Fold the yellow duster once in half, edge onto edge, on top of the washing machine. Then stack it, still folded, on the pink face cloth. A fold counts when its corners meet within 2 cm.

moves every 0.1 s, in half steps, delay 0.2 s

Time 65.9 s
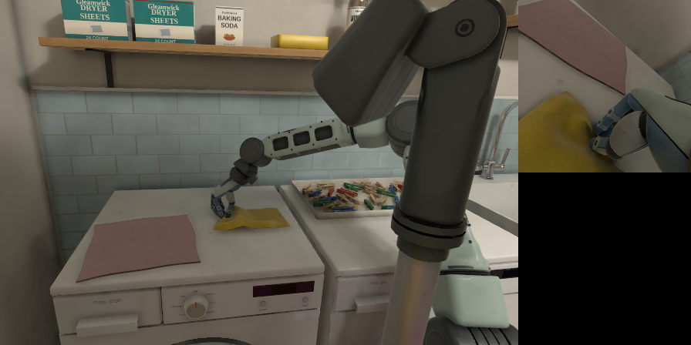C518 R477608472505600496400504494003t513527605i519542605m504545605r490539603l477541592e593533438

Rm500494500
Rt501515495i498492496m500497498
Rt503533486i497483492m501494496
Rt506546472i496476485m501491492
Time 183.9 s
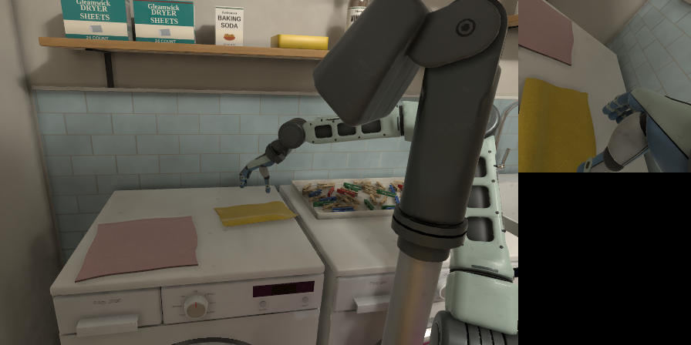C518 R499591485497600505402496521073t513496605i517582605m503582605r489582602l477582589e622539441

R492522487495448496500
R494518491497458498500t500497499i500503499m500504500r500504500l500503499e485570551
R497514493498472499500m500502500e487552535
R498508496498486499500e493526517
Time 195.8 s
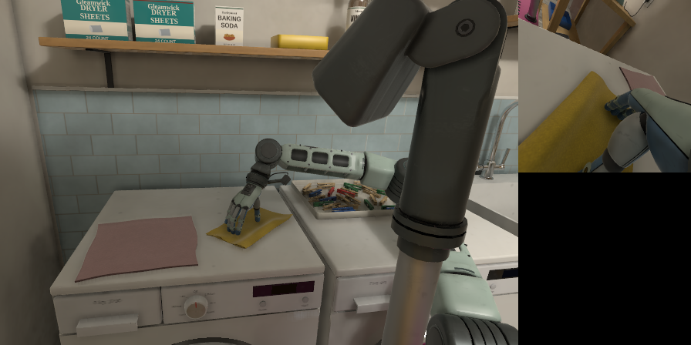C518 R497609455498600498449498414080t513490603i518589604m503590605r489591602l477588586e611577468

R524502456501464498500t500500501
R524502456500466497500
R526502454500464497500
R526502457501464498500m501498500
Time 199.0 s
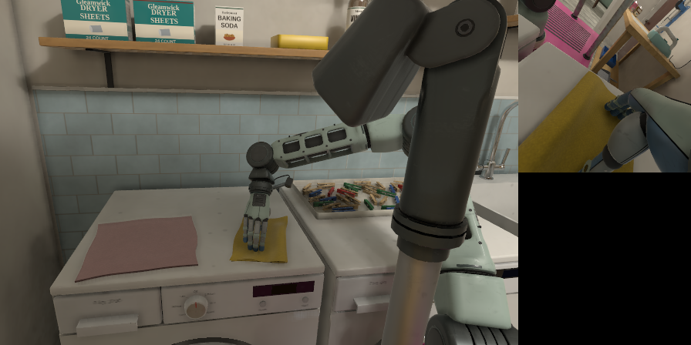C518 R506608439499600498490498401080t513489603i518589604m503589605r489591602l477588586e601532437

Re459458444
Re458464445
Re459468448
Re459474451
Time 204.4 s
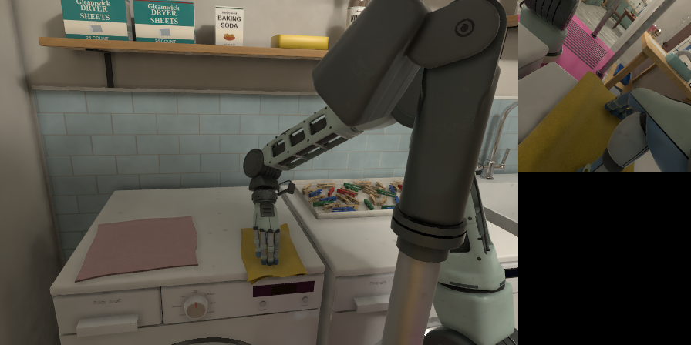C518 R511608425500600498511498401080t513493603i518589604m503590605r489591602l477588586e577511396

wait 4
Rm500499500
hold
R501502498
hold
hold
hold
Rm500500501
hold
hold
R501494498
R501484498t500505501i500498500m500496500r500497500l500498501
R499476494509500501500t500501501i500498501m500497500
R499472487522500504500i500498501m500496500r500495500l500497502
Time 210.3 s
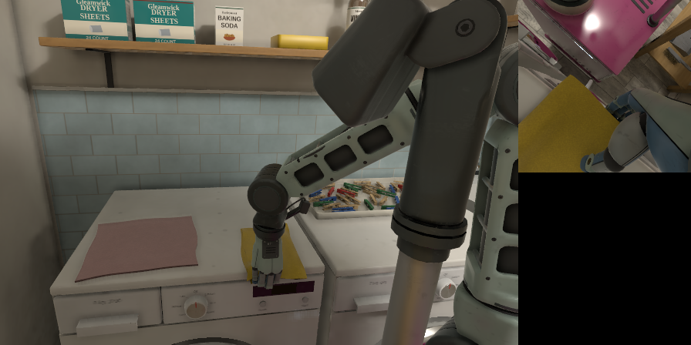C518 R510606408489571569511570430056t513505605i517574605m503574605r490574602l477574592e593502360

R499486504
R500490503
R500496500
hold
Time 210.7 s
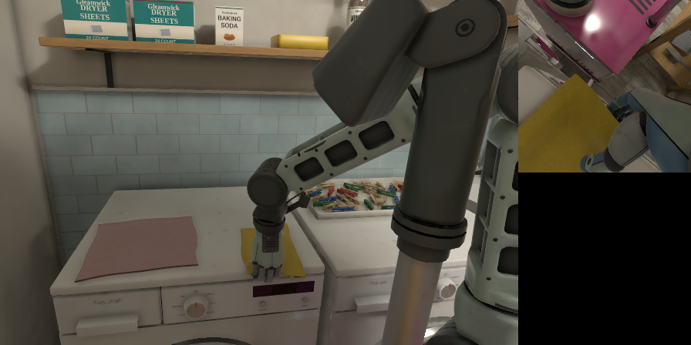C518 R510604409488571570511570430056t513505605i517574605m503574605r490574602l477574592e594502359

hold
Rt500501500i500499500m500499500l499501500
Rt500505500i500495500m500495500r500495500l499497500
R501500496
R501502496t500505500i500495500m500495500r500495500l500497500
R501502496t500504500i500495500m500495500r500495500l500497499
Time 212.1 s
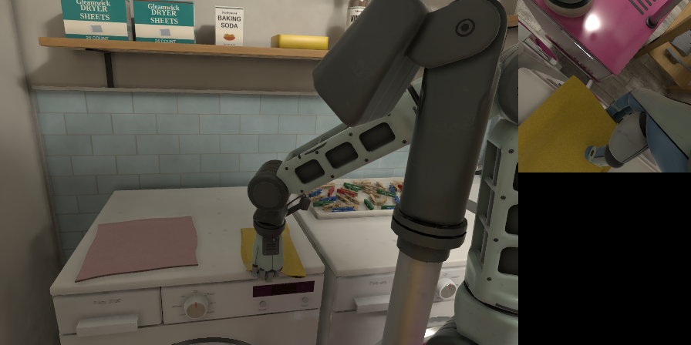C518 R510606407489571569511570430029t513517605i517559605m504559605r490560602l477563592e594502359

R501502496t500505500i500495500m500495500r500495500l500495500
R501504496t499505500i500495500m500495500r500495500l500495500
R502502494t499505500i500495500m500495500r500495500l500495500
R502502494t500505500i500495500m500495500r500495500l500494500
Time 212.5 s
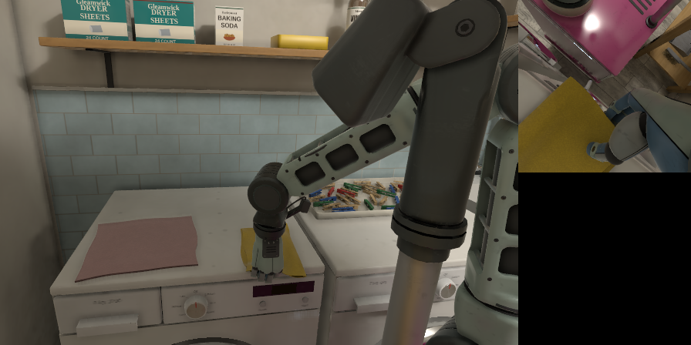C518 R510607406489571570511570430018t513522605i517553605m504553605r490554602l477556592e593502359

R502502494t500505500i500494500m500495500r500494500l500494500
R501504496t500505500i500494500m500495500r500494500l500494500
R501502496t500505500i500494500m500495500r500494500l501494500
Rt500506500i500494499m500494500r500494500l501494500
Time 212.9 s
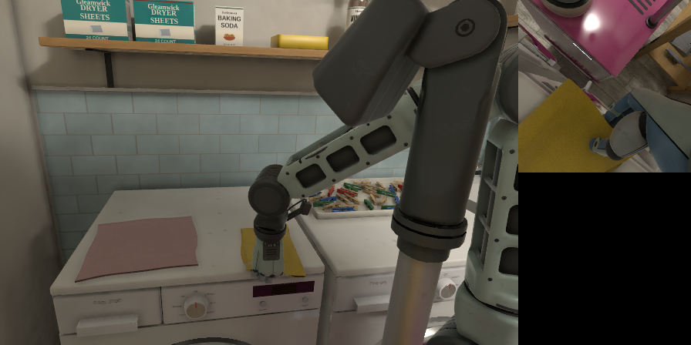C518 R510607405488571570511570430006t513528605i517547606m504547606r490547603l476549592e593502359

R501500498t500506500i500494499m500494500r500494500l500494500
Rt500508499i500494498m500494499l500495500
R500494500494500498500t501513496i500493498m500495498
R500486500485500497500t504532485i498484492m501490494
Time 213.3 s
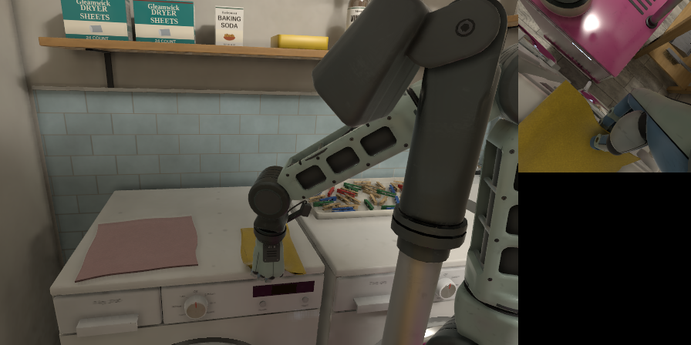C518 R510608405489571569511570430000t512530606i518543606m503543607r489540603l476542592e593502359

R499480502476502495500t507545471i497476486m502485491
R496478505471504496500t508548466i496473484m502483490
R494478508468506497500
R494478508469508495500
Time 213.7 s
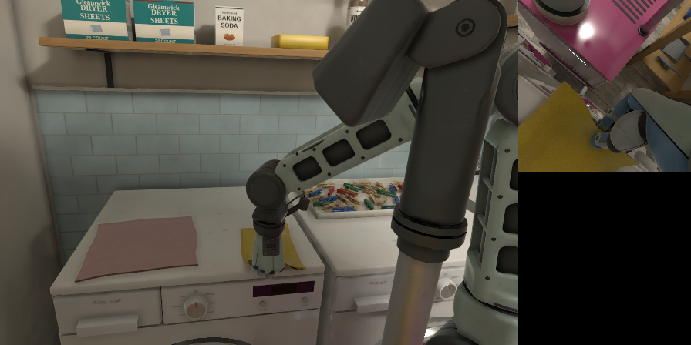C518 R510605405491580560512560421000t513532605i518542605m503542607r490539603l477540592e592502362

R496486505481506499500t508544467i496472483
hold
R501498498500500500500
hold
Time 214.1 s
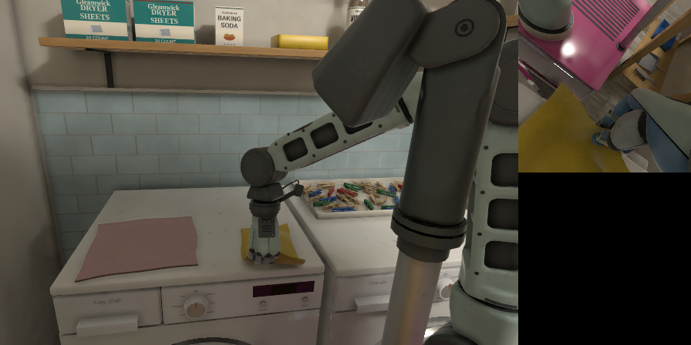C518 R509602406495589545509545411000t513535605i518543606m502541606r490538603l477540592e590503366

hold
hold
R492500497498508499500
R484498498497518500500
R477498501496524502500
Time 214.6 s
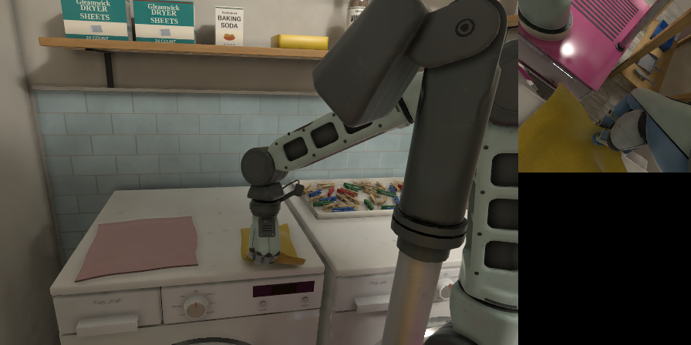C518 R509602406496589545508545411000t513535605i518543606m502541606r490538603l477540592e589503366

R472498502498524503500
R464498501498526503500
R458498504496530502500
R453498510495532504500
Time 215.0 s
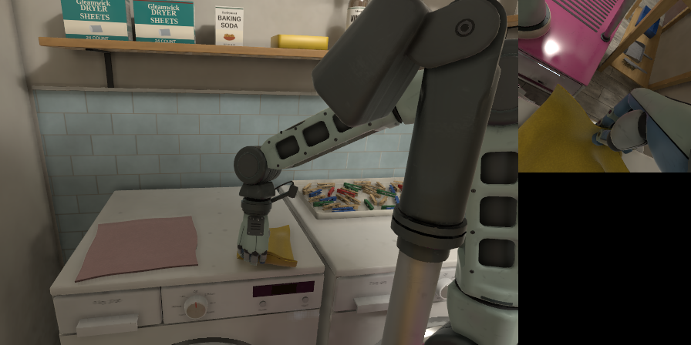C518 R502602406503590543490543410000t513535605i518543606m502541606r490538603l477540592e586504371

R448496514495532504500
R447496519495534504500
R445496522495536504500
R448494527496534505500
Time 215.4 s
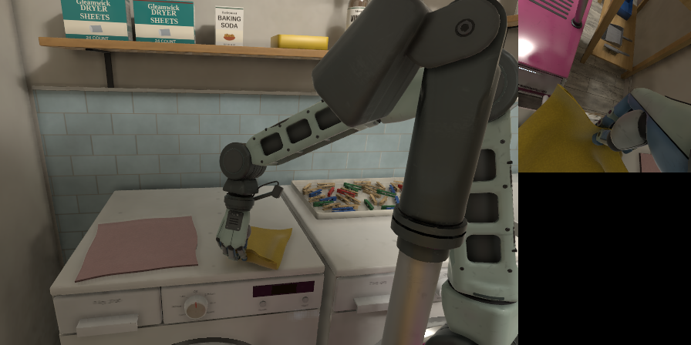C518 R491602410511592537467539414000t513535605i518543606m502541606r490538603l477540592e580506378

R451494531496534505500
R453494535495536504500
R455494539495536504500
R458492544495536504500
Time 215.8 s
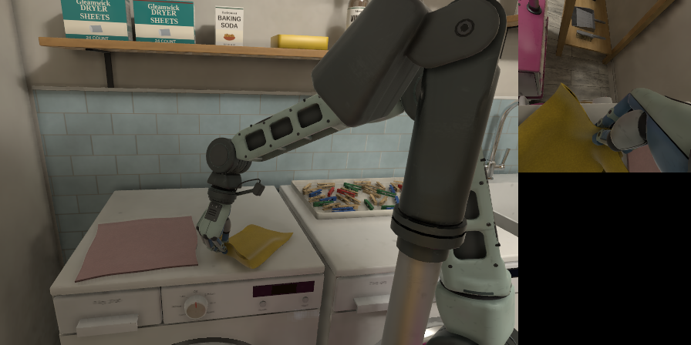C518 R480601416518594530444535425000t512535605i518543606m502541607r490538603l477540592e573509385

R463492545498534503500
R466492547498534503500e475512517
R472492546495534504500e478512514
R477492542495532504500
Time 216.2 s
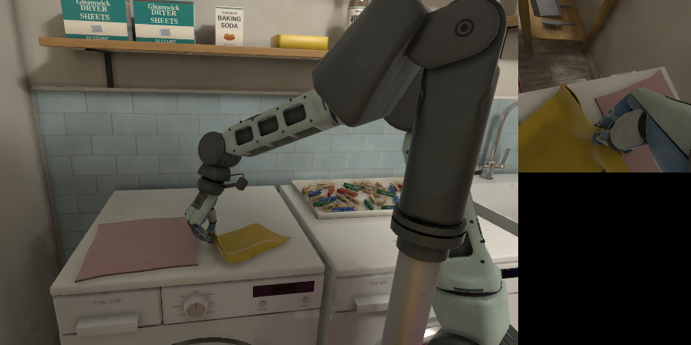C518 R471600427523595520424531443000t512536604i518543606m502541607r490538603l477540592e567512391

R484494540498530503500
R488492533498528503500
R492494529498526503500
R494496523498522503500
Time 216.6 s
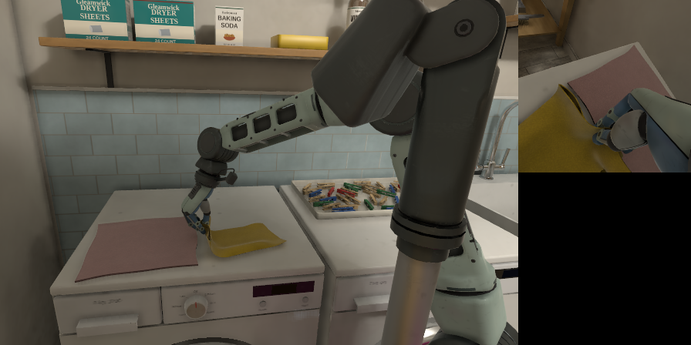C518 R468599435525596513413528459000t512536604i518543606m502541607r490538603l477540592e564514394

R495496516498520503500
R499496509499512502500
R500496500500504500500
hold
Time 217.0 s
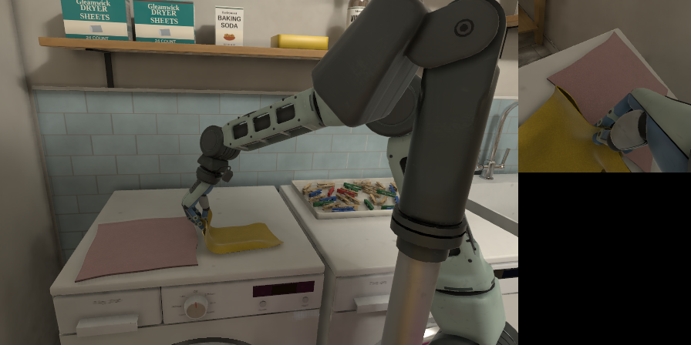C518 R467599439525597508408526471000t512536604i518543606m502541607r490538603l477540592e564514395

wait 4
R502496497
hold
hold
hold
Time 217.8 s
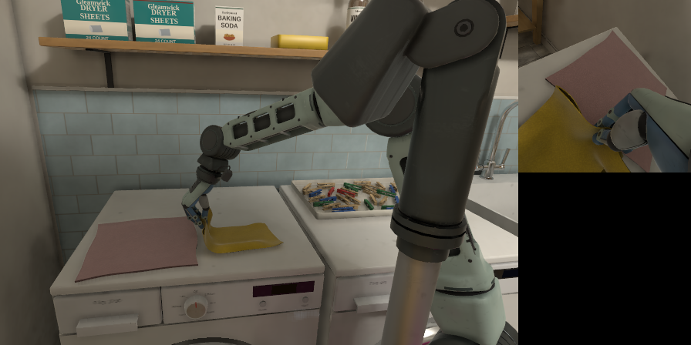C518 R467598438525597508408526471000t512536604i518543606m502541607r490538603l477540592e564514394

R498488499
R497474498
R495462496
R492456497501502498500
R490450497
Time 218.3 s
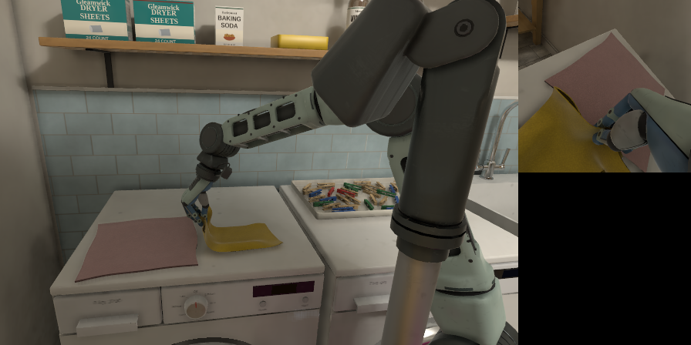C518 R466595438525597508408526471000t512536604i518543606m502541607r490538603l477540592e564514394

R488442496
R479432495
R469428492
R460432491501502498500
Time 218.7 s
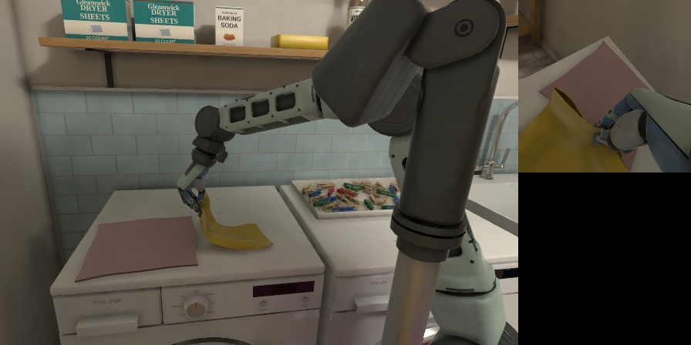C518 R463583438526596508408527472000t512536604i518543606m502541607r490538603l477540592e563513393

R451436492
R445448490
R437458489500500497500
R431470487
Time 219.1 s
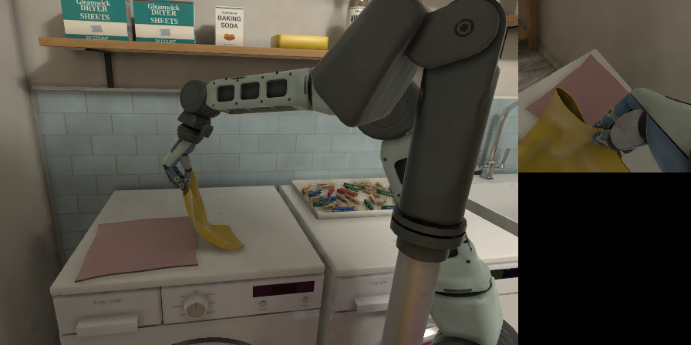C518 R454569437527596508408528473000t512536604i518543606m502541607r490538603l477540592e556517395

R426482486
R426502486500502500500
R431522487
R435538488
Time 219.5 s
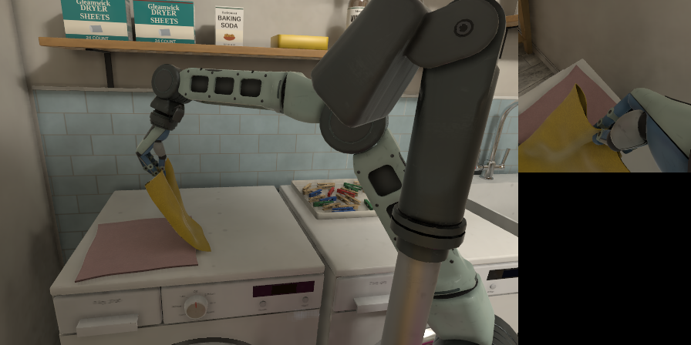C518 R438564434528596508408529473000t512536604i518543606m502541607r490538603l477540592e541527398

R439546488503502500500
R447550491
R448554490
R450558491500500500500
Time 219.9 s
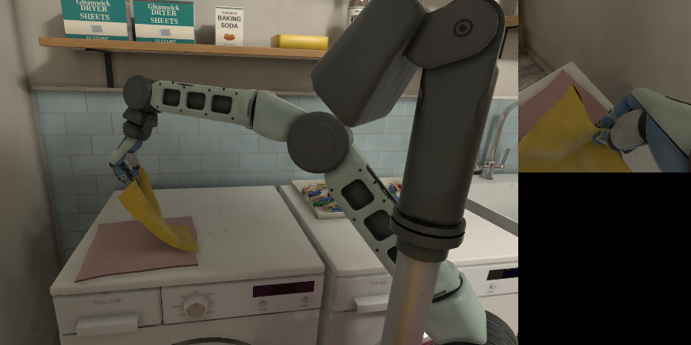C518 R424573432529595508408530474000t512536604i518543606m502541607r490538603l477540592e528537400

R453558490
R459558492501502498500
R464558491
R473552493
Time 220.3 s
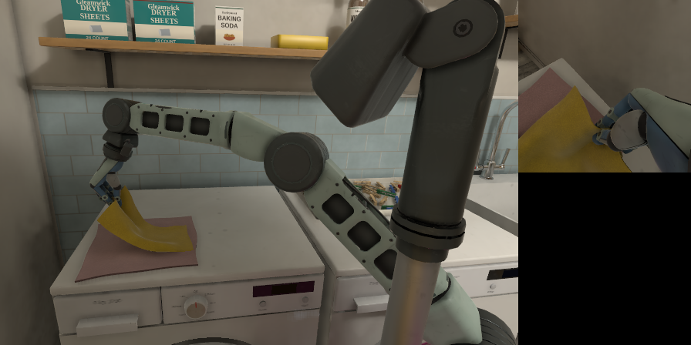C518 R411589430530595508408531475000t512536604i518543606m502541607r490538603l477540592e518547400

R482546494
R486538495
R491532496
R495522496
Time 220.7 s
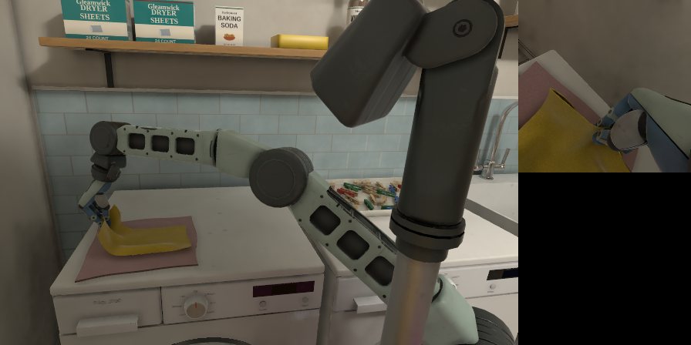C518 R406600429530595508408531475000t513536604i518543606m502541607r490538603l477540592e514552401

R497514498
R498508499
hold
hold
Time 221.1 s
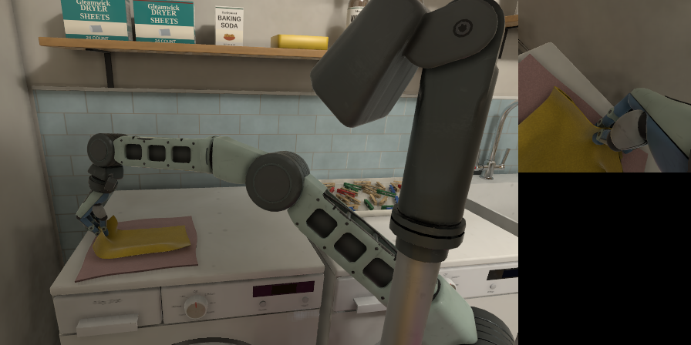C518 R405604429530595508408531475000t513536604i518543606m502541607r490538603l477540592e513554401

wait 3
R504496498
hold
R503496500
hold
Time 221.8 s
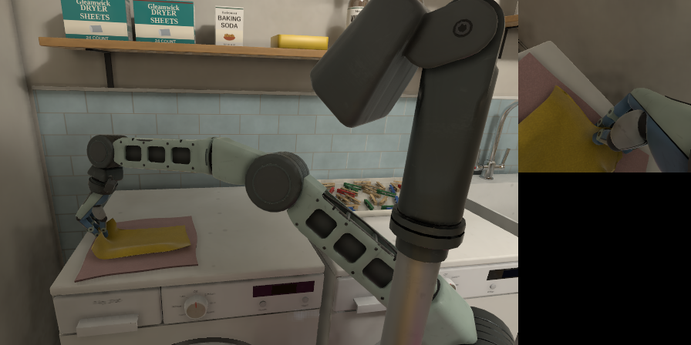C518 R405604429530595508408531475000t513536604i518543606m502541607r490538603l477540592e513553401

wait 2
R501496498498500506500t508542468i496472483
R500494497496500512500t505531481i497482491m502493494r499506501l499504500
R498494496497500515500t501504496i499504499m501509498r499514501l498514501
R495498496495500516500t500483500i499517500m501517499r499520500l499525500
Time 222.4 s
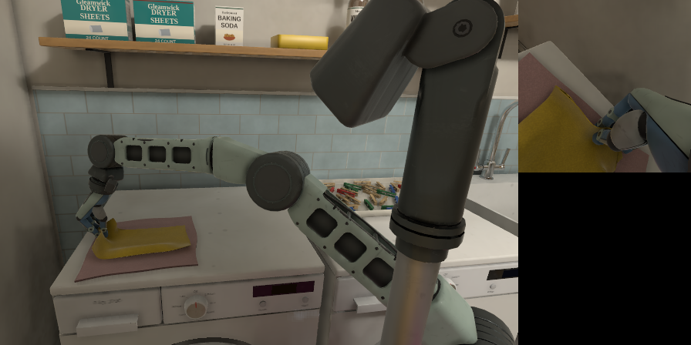C518 R405604429527596507408528475000t512536604i518543606m502541607r490539603l477540592e515552402

R492502497494500518500t500478501i499518499m500518499r500518499l500518500
R491500496496500519500t500476501i499517498m500515499r501511499
R492500494496500519500t500490500i500507499m500507500r501506499l502504499
R492500494494500518500t500498500
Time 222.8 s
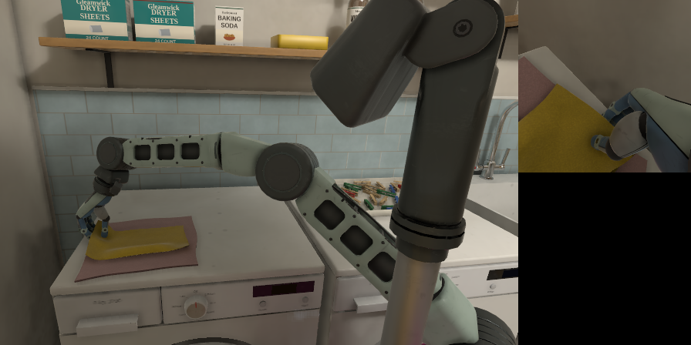C518 R403604428515599504405515474025t513521604i518559606m504559605r489559603l475561593e520548404

R492500497494500518500i500499501
R492498497494500518500r500501500
R492498494495500516500
R492498494497500515500
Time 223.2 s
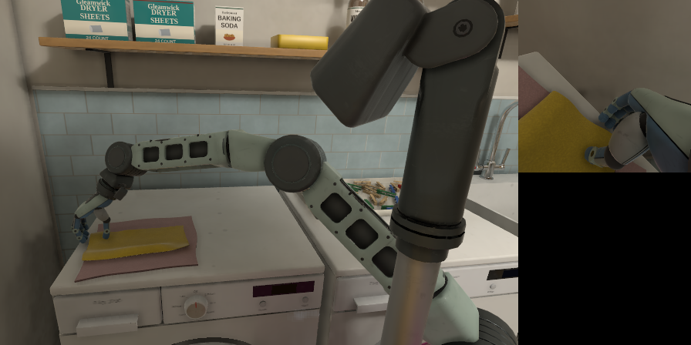C518 R400605427501600500404501473035t513515604i518563605m504563605r489563602l477564592e524545407

R494498495497500510500
R494498498499500509500e503498502
R496498495497500508500
R500496497498500506500
